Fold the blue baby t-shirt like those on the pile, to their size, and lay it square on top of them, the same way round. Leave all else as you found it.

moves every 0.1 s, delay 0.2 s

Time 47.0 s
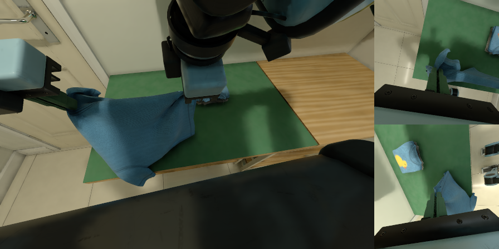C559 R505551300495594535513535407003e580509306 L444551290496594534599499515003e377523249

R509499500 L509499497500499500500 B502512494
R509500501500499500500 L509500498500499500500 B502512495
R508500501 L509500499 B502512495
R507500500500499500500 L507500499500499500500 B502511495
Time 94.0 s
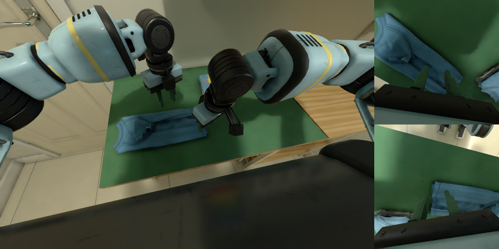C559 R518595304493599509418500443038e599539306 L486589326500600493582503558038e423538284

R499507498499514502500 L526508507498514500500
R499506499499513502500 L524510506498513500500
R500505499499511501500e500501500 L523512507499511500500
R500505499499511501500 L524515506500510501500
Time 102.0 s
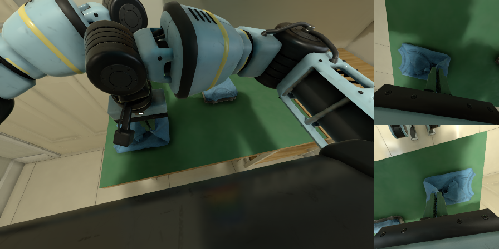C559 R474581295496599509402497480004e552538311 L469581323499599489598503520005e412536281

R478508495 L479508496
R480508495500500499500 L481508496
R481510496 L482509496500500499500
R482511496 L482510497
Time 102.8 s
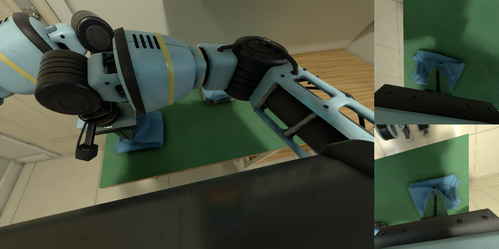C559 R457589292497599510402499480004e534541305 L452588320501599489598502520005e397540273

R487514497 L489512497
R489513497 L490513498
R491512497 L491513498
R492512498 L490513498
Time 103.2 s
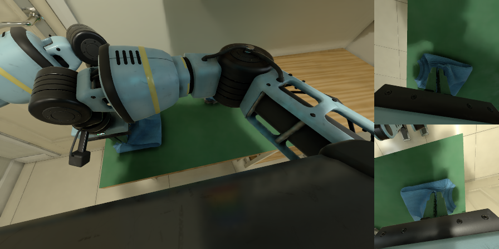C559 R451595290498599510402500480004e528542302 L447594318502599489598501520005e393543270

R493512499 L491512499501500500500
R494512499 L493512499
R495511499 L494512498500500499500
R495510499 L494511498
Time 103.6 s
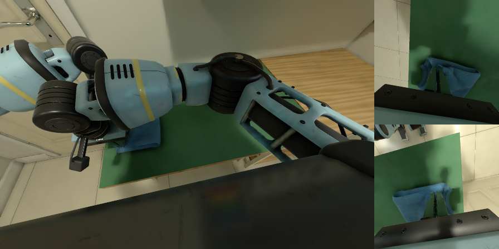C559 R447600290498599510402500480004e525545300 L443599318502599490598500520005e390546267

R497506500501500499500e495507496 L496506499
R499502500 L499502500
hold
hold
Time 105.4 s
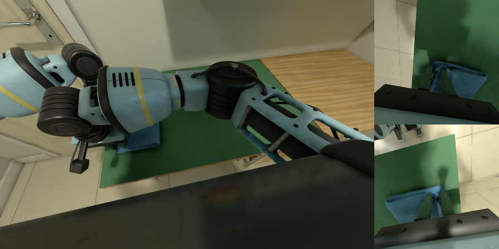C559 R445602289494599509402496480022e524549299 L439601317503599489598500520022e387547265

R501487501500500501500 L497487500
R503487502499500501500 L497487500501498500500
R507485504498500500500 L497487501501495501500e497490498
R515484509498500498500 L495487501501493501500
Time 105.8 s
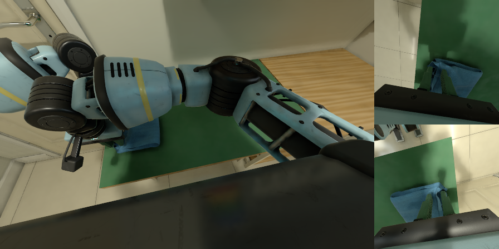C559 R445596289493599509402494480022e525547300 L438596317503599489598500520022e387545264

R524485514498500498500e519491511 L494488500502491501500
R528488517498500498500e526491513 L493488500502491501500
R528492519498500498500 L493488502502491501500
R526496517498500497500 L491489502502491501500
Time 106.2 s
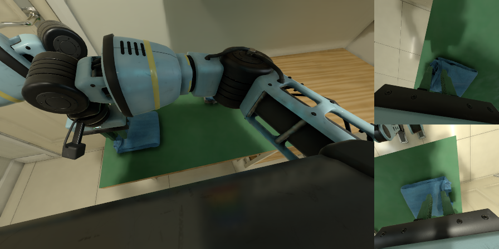C559 R452589293494600506402495481022e530543304 L436590318502600492595500530022e385541263

R524499514498500497500 L489490501502491501500
R523500513498500498500 L487491501502492501500
R523501512498500498500 L487492501502492501500
R522502512 L487492501502493501500
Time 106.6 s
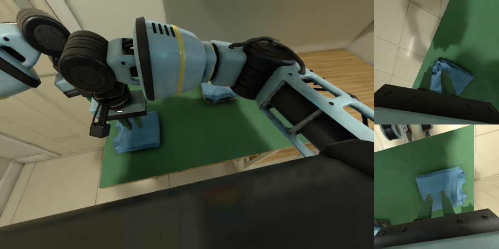C559 R463587300497600504402498481022e541542308 L432585318502600496590500543022e383539261

R520503512499500499500 L488492501502494500500
R517503510499500498500 L489493501501494500500
R514503507499500498500 L489495502501495501500
R508502504 L493497501501497501500
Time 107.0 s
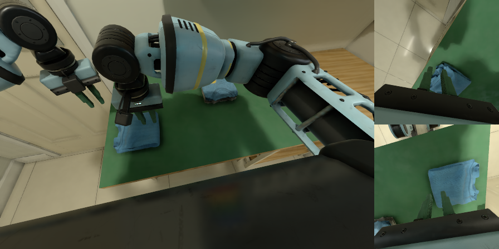C559 R473588305499600501402499481022e550544310 L426582319501600499585500553022e381538258

hold
R500500500
hold
R500500500500500500516 L501501500500499500540
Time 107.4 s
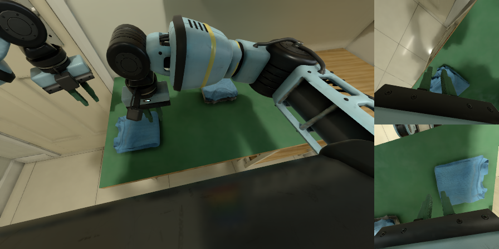C559 R477588307501600500402501481022e553544311 L423580319500600500582500557022e380537257

R499501501 L503501498500496499540
R499502501499500501500 L506501495499492499540
R498503501 L507502494499488499540
R498503502500500501500 L508503493500487498540
R498504502500500502500 L508504493500486498538
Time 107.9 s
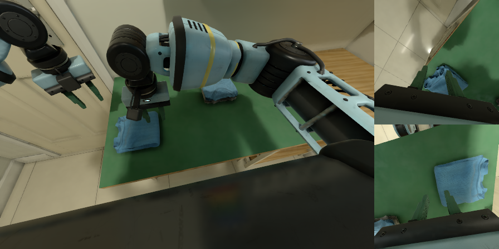C559 R477589307500600500402500481038e553545311 L425580318501600500578499562051e380537257

R498504502 L508504493500485498500e497499496
R498504502500500502500 L509505493499483498500
R497505502 L509505492499483498500
R498506502499500501500 L511506491500483498500
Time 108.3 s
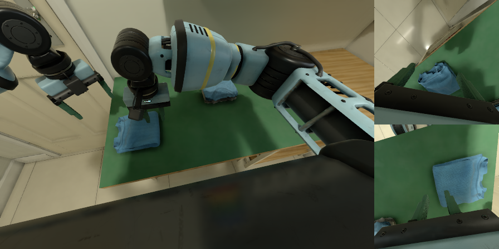C559 R476591308498600499402498481038e553546311 L429582315504600500563497578104e379538256

R499505501499500502500 L511506491500482498500
R499505501 L511507491499481497500
R498505502 L512508491499482497500
R497505501500500501500 L512509491499482498500
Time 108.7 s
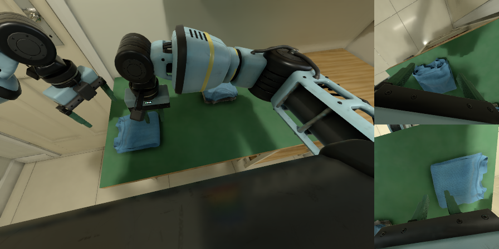C559 R475593309496600499402495481038e554548311 L433585311507600501539496592104e378540255

R498505501 L511510492499482499500
R498505501500500501500 L511510493499484499500
R498505501500500501500 L510511494499485499500e502503502
R498504500500500501500 L509511495498485499500e501500502
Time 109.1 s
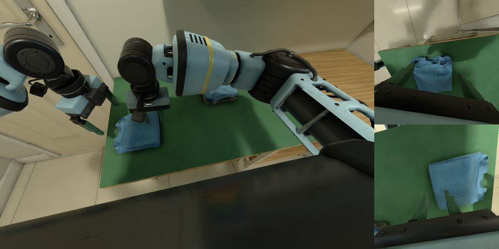C559 R474595310494600499402494481038e554550311 L438589308509600502512497599104e377542254

R499504500500500501500e501499501 L510510496499486499500e502503502
R499503501 L509509495499488499500
R499502501500500501500 L508507496499490499500
L505504498499494500500
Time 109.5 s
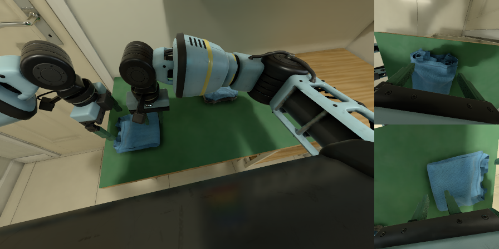C559 R473597310493600498402493481038e554550310 L443593305510599502489499599104e378543255

hold
L500500500
hold
R500501500 L500501500
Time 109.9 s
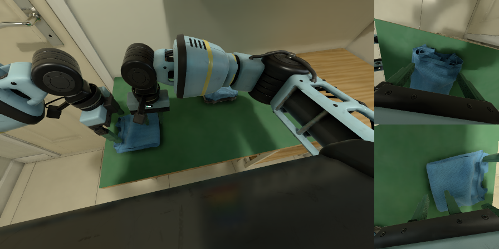C559 R473598310492600498402492481038e554550310 L445595304510599502479500598104e379545255

R501504500 L502503500
R501508501 L504506500
R500510501 L504509500
R500510500 L503510500500500501500
R500510499 L502510501
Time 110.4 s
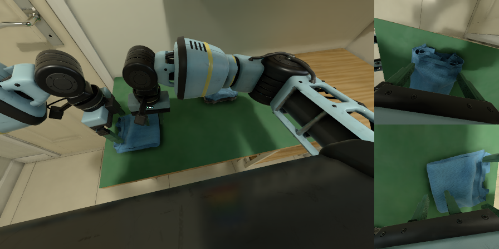C559 R473599310492600498402492481038e554551310 L446597304510599502480500598104e379545256

R500510499 L501511501500500501500
R500510499 L500511500500500502500
R500510500 L498510499
R500509500 L496507499499500501500
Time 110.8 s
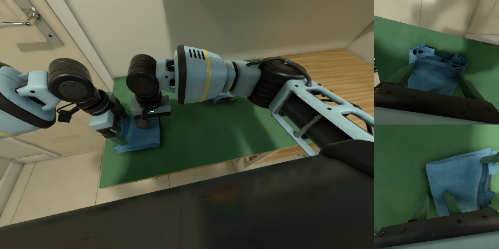C559 R473604310492600498402492481038e555554310 L447601304509600502480500598104e380548257

R500508500 L495504499499500501500
R500505500 L493502498500500502500
L490502498500500502500
L489501498500500502500
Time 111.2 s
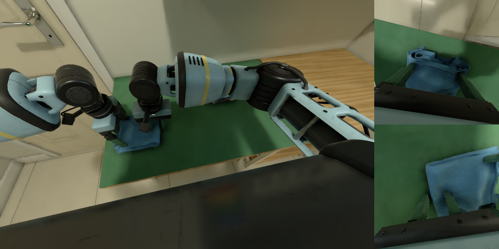C559 R473608310492600498402492481038e555556310 L445604304507600501480500598104e380549257

L490502499499500502500
L493502499499500502500
L495503499500500502500
L496502500500500502500
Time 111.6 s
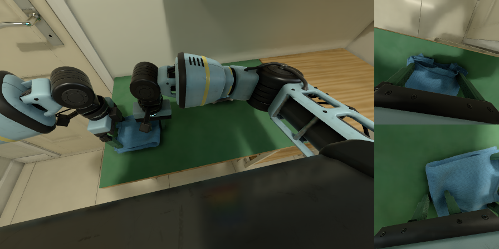C559 R473608310491600498402491481038e555556310 L441605303504600501480500598104e379549255

L497502500499500502500
R500502500 L499502501
L500503501
L500503500
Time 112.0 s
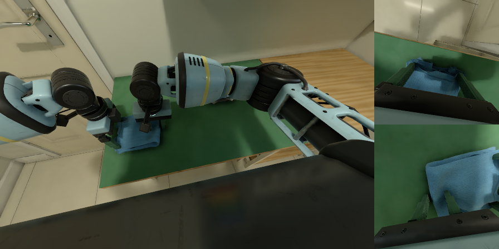C559 R473608310491600498402491481038e555556310 L439606303501600500480500598104e378549255

L500503500
hold
hold
R499502500500500499490 L499495500501500498500e497494497
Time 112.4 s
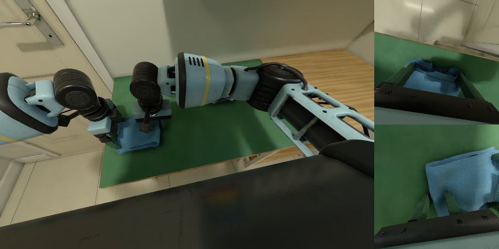C559 R473608310491600498402491481038e555556310 L439607303501600500480500598104e379549255

R498502500 L499488500501500497500
R497502499 L496483499501500496500
R498502499500500500497 L495482499501500496500
R498502499500500500490 L496488500501500497500
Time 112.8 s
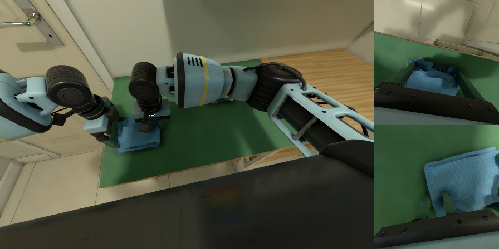C559 R472608310492600498402492481028e554556310 L439604303504600501480500598104e378547254

hold
R500502500500500499509 L500500500
hold
hold
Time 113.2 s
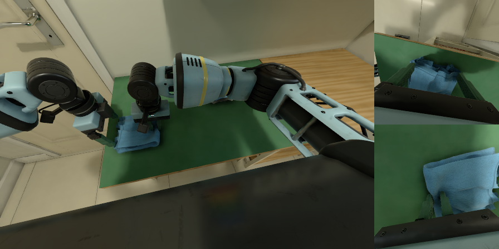C559 R472608310491600498402491481019e554556309 L437599303507600502480500598104e375546251

hold
hold
R498502500500500500490 L494489500500500499500
R496502500 L488479501500500498500
R496502500 L483475502
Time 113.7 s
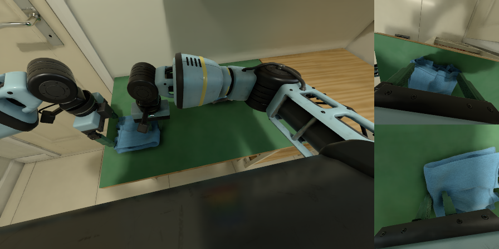C559 R472608310492600498402492481027e553556309 L437599303507600502480500598104e375546251

R497502500500500500497 L483479502
L489487502
hold
R499502500
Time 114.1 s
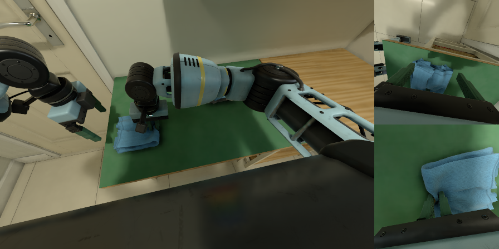C559 R471608310492600498402492481014e552556309 L431589303509600502480500598104e373542247

hold
R499502500500500500493 L498499500
R498502499500500500493 L492494501500500502500
R498503499 L485488502500500504500
R497502499 L484489503499500505500
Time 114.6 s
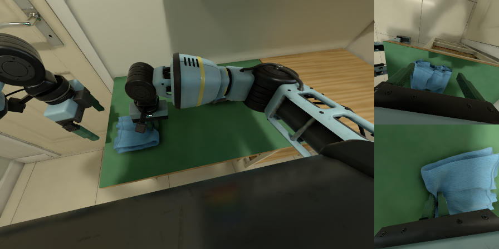C559 R470608310492600498402491481006e552556309 L430588303509600502480500598104e372541247

L487493502498500506500
L493497502
R498502500 L498499501
hold
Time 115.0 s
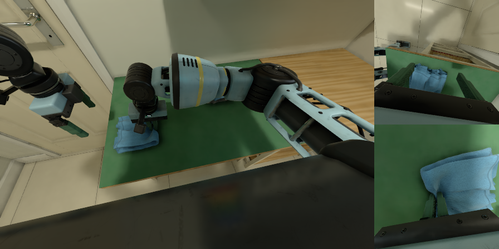C559 R470608309492600499402492481006e551556309 L424584304502600500480500598104e372539247

hold
hold
hold
R498497499
R498493499500500499500
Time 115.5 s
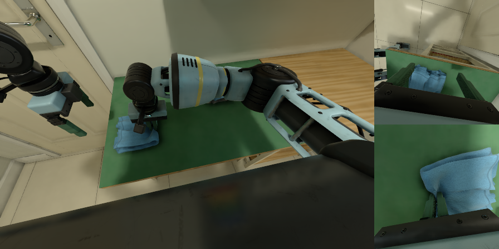C559 R470608309492600498402492481006e551556309 L423584305501600500480500598104e372539247

R498491500
R499490500
R499489500
R499488500500500499500
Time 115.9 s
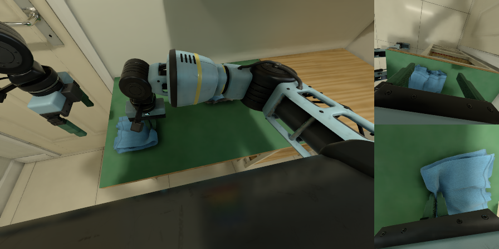C559 R469605309493600499402493481006e550555309 L423584305501600500480500598104e373539247

R500487500
R500487499500500499500e498489501
R500486499
R500485500500500499500
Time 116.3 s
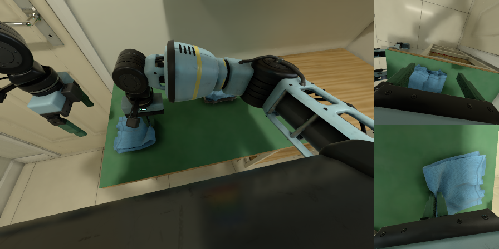C559 R469599309494600498402494481006e549552309 L423584305501600500480500598104e373539247

R500485500
R500483500501501499500
R500480500501501498500
R501479500500501498500
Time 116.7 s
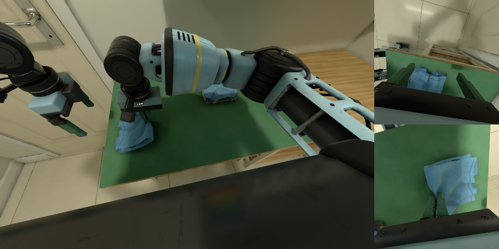C559 R469593309495600499402495481006e548548310 L423584305501600500480500598104e373539247

R502479501500502498500
R503479501500502499500
R503479500500502499500
R503479500500502498500e500484500
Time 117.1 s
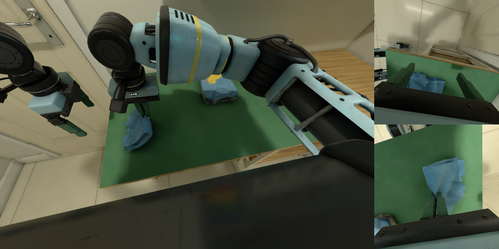C559 R469584309498600500401498483006e547543310 L423584305501600500480500598104e373539247

R503480501501503498500e499478500 Le500497499
R504481501500504498500e501475499
R506482501500506499500
R510484502500509500500
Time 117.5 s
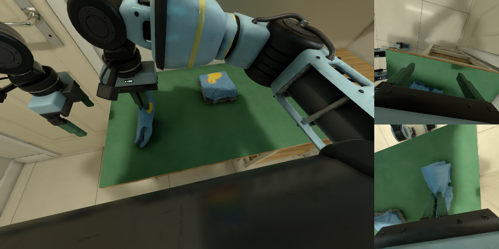C559 R471575309500600500401500487006e547536310 L423584305501600500480500598104e373538247

R514485503500511500500e516487502
R519486505500511500500e520480501 Le500500500
R523487505500511500500e523483501
R524488505500512500500e524492502
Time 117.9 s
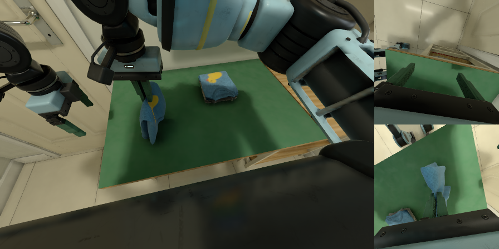C559 R476566310501600500400501502005e550527309 L423583304501600500480500598104e372537247

R525494505499512500500e524498502
R525494506499512500500e525496501
R525498504498514498500e522500501
R524497503498517498495e520498500 L500499500
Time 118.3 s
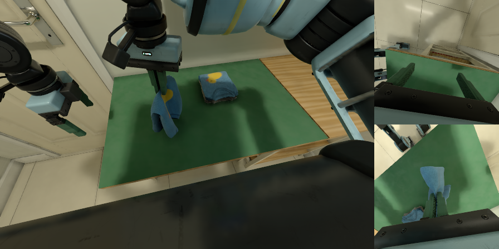C559 R487562312500600500402500519005e561522310 L423583304501600500480500598104e372537247

R526500503497518498500e524492498
R528500504497518498500e527488496
R529499505497517498500
R529499505497517498500
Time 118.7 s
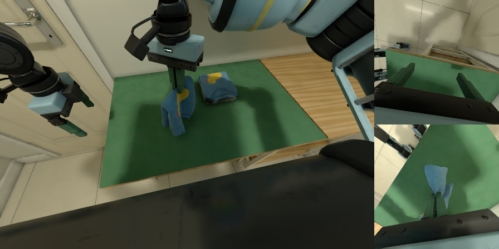C559 R498563314502600496410504543004e571522310 L423584305501600500480500598104e372538247

R528499505497517498500
R527500505497517498500
R526500506497517498500
R524500506497516498500
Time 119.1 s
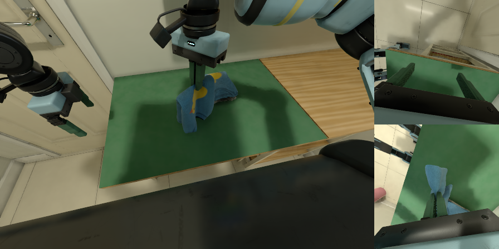C559 R511562316503600491425508565004e583521309 L423584304501600500480500598104e372538247

R522500507497515497500
R520500508497513497500
R519499508498511497500
R517499508498509498500e512497495
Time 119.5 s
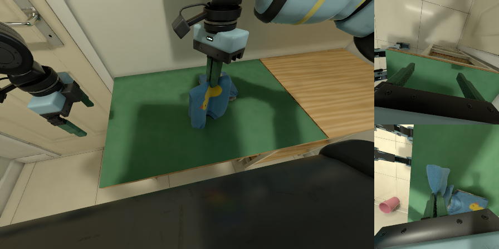C559 R521562319504599485442514580004e591522307 L423584304501600500480500598104e372538247

R517500508498508498500e511492494
R517501507498508497500e510491494
R517500507498508498500e509494495
R516500507498508498500
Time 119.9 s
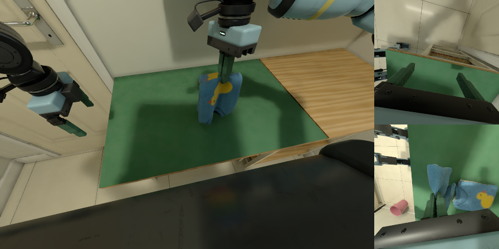C559 R529562322505598482454519587004e597520305 L423584304501600500480500598104e372538247

R515501507498508498500
R515501506498507498500
R514501505498507498500e508499496
R513501505498507498500e506496496
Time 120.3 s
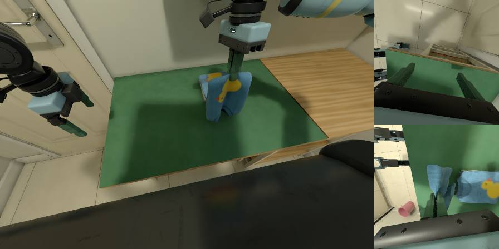C559 R536563325505597478466523591004e600519303 L423584304501600500480500598104e372538247

R512500505498506498500e503494497
R511500505498506498500e503495497
R511501505499506498500e504497497
R510501504499505498500
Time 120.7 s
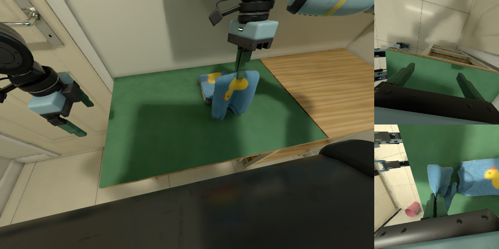C559 R542563328506596474475526593004e603518301 L423584304501600500480500598104e372538247

hold
hold
R500500500
hold
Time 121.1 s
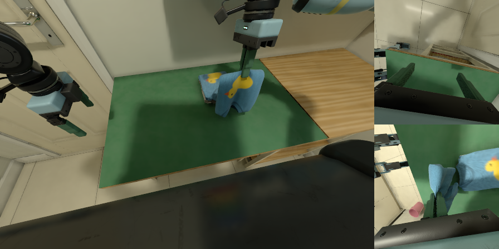C559 R545563329506596473481528594004e604517300 L423584304501600500480500598104e372538247

hold
hold
hold
hold
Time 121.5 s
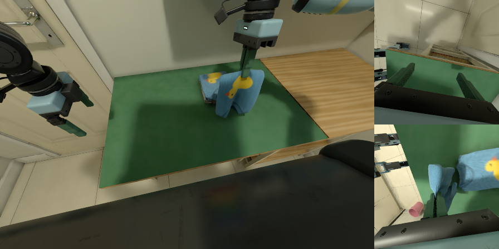C559 R545563329506596473481528594004e605517300 L423584304501600500480500598104e372538247

hold
hold
hold
hold
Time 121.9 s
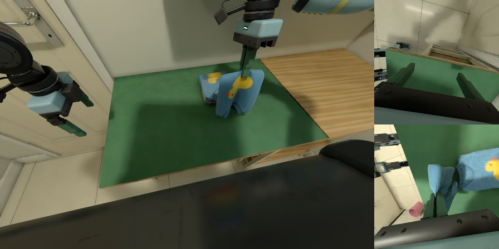C559 R545563329506596473481528594004e605517300 L423584304501600500480500598104e372538247

hold
hold
hold
hold
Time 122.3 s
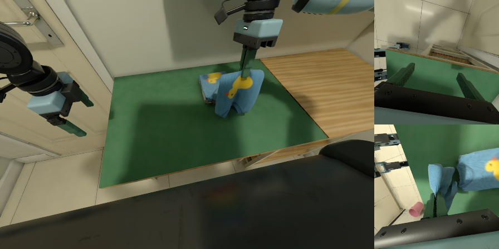C559 R545563329506596473481528594004e605517300 L423584304501600500480500598104e372538247

hold
hold
hold
hold
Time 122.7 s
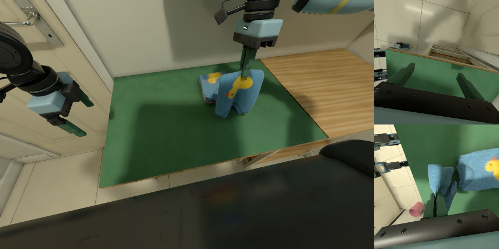C559 R545563329506596473481528594004e605517300 L423584304501600500480500598104e372538247

hold
hold
hold
hold
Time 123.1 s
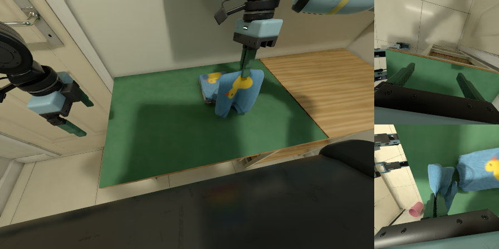C559 R545563329506596473481528594004e605517300 L423584304501600500480500598104e372538247

hold
hold
hold
hold
hold
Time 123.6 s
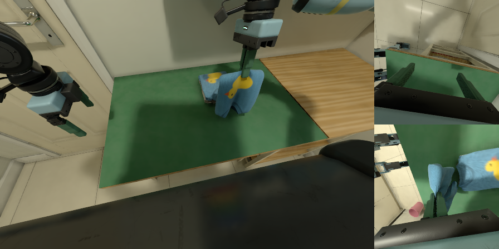C559 R545563329506596473481528594004e605517300 L423584304501600500480500598104e372538247

hold
R499500504
R498500507499501500500
R498500508
R499501509499500500500
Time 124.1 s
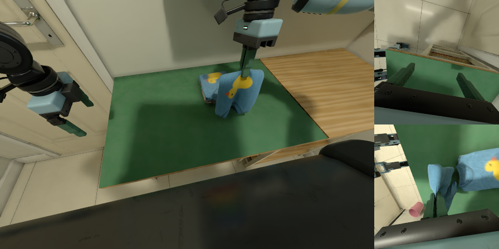C559 R545563330506596473481528594004e604517300 L423584304501600500480500598104e372538247

R498501510
R498500511
R498500512499500500500
R497501512
